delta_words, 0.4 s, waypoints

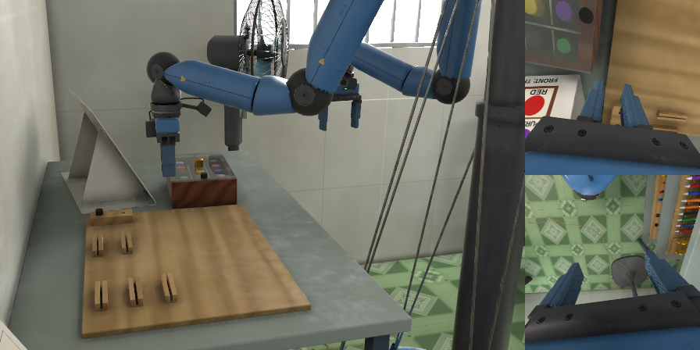R 225 366 1709, 0 100 0, -92 0 -38, 94. L -209 385 1304, 0 100 1, 21 0 -98, 28. Base. Camera 496, 0 29 96, 100 -1 0

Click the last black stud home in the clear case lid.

R right 0 L left 144 near 72 tipaway 0 open 2 B500500500
